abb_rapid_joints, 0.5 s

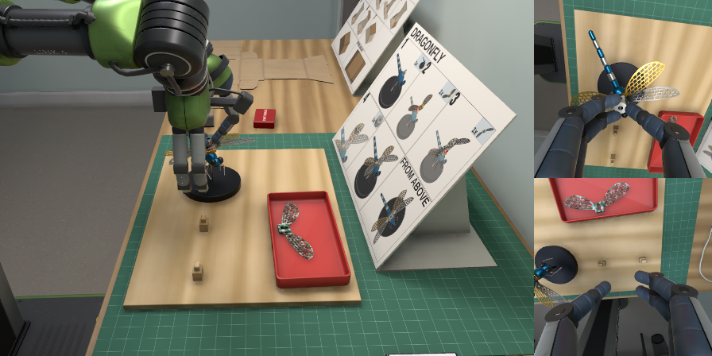R joints 10 5 87 40 -98 83, 490 -227 159, 0 0 -100, -1 -100 0, 32, tips 0 -25 145, 12 24 147, -12 24 147. L joints -37 9 75 -29 -54 -132, 497 -40 118, 0 0 -100, 100 0 0, 5, tips 0 11 143, 12 -12 145, -12 -9 144. Torso joints 841. Base. Camera 570 -835 544, 3 84 -54, 100 -4 0
T_ROB_R: MoveAbsJ [10.5,5.1,86.5,39.6,-97.7,83.3], vmax, fine, tool0;
T_ROB_R: g_MoveTo 32.1;
T_ROB_R: Set_thumb [0.0,-25.0,145.0];
T_ROB_R: Set_index [11.5,24.2,146.8];
T_ROB_R: Set_middle [-11.5,24.2,146.9];
T_ROB_L: MoveAbsJ [-37.0,9.0,74.8,-28.7,-53.5,-132.2], vmax, fine, tool0;
T_ROB_L: g_MoveTo 4.6;
T_ROB_L: Set_thumb [0.0,11.4,143.4];
T_ROB_L: Set_index [11.5,-11.9,144.7];
T_ROB_L: Set_middle [-11.5,-8.8,144.4];
Set_torso [841.5];
Set_base [0.0,0.0,0.0];

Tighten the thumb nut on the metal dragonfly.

T_ROB_R: g_MoveTo 32.6;
T_ROB_R: Set_thumb [0.0,-25.5,145.0];
T_ROB_R: Set_index [11.5,24.3,146.8];
T_ROB_R: Set_middle [-11.5,24.8,146.9];
T_ROB_L: MoveAbsJ [-34.4,7.1,77.2,-14.4,-46.2,-157.2], vmax, fine, tool0;
T_ROB_L: g_MoveTo 0.0;
T_ROB_L: Set_thumb [0.0,-9.5,132.9];
T_ROB_L: Set_index [11.5,10.0,132.7];
T_ROB_L: Set_middle [-11.5,5.2,137.5];
